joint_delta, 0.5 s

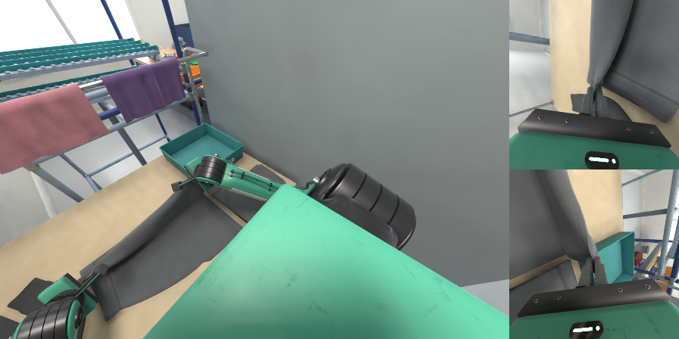R joints 14 29 -22 130 11 -90 -55, 555 -230 179, 70 0 -71, 71 0 70, 5. L joints 6 24 -25 123 1 -78 124, 555 203 88, 71 0 -71, -71 0 -71, 5. Torso joints 703. Base. Head -50 48. Camera 107 -61 692, 43 -51 -75, -77 -64 0

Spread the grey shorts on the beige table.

R498501500504499499501499 L498501500503498500501496 B500500500
